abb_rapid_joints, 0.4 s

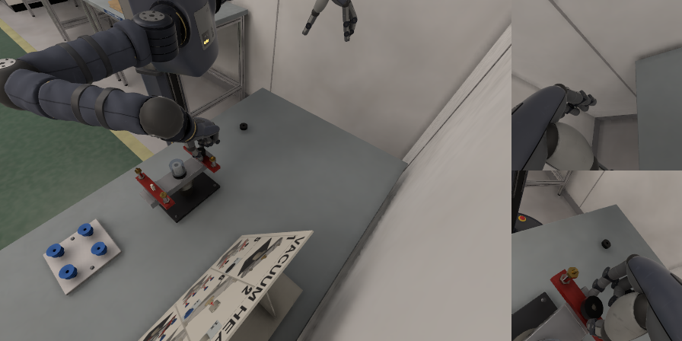R joints 85 116 -84 117 129 -85 -85, 254 -440 119, 1 0 -100, 11 99 0, 12, tips 7 28 124, 21 65 126, 6 45 69, -10 42 62, -21 41 56. L joints 111 4 -79 85 -107 98 -102, 523 -84 313, 0 0 -100, -100 0 0, 96, tips 15 12 123, 21 -106 124, 4 -106 125, -13 -107 122, -28 -104 102. Torso joints 622. Base. Camera 487 -830 587, -12 61 -78, 97 23 3
T_ROB_R: MoveAbsJ [84.5,115.7,-84.4,116.7,129.1,-84.9,-84.6], vmax, fine, tool0;
T_ROB_R: g_MoveTo 11.6;
T_ROB_R: Set_thumb [6.5,28.3,124.4];
T_ROB_R: Set_index [21.3,64.6,125.5];
T_ROB_R: Set_middle [6.2,45.1,68.8];
T_ROB_R: Set_ring [-10.1,41.6,62.3];
T_ROB_R: Set_little [-21.3,40.7,55.7];
T_ROB_L: MoveAbsJ [111.4,4.0,-78.6,84.7,-106.6,98.4,-102.0], vmax, fine, tool0;
T_ROB_L: g_MoveTo 96.0;
T_ROB_L: Set_thumb [15.1,12.0,123.1];
T_ROB_L: Set_index [21.1,-105.7,124.2];
T_ROB_L: Set_middle [4.0,-106.2,125.3];
T_ROB_L: Set_ring [-12.6,-106.9,121.5];
T_ROB_L: Set_little [-28.1,-104.4,102.2];
Set_torso [622.2];
Set_base [0.0,0.0,0.0];

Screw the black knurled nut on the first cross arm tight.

T_ROB_R: MoveAbsJ [84.5,115.9,-84.3,116.7,129.2,-84.9,-84.5], vmax, fine, tool0;
T_ROB_R: g_MoveTo 11.7;
T_ROB_R: Set_thumb [14.3,25.8,124.7];
T_ROB_R: Set_index [14.5,67.2,125.5];
T_ROB_R: Set_middle [6.2,44.4,68.2];
T_ROB_R: Set_ring [-10.1,41.6,62.5];
T_ROB_R: Set_little [-21.0,40.7,55.7];
T_ROB_L: MoveAbsJ [111.4,4.0,-78.6,84.8,-106.6,98.5,-101.9], vmax, fine, tool0;
Set_base [0.1,0.0,0.0];
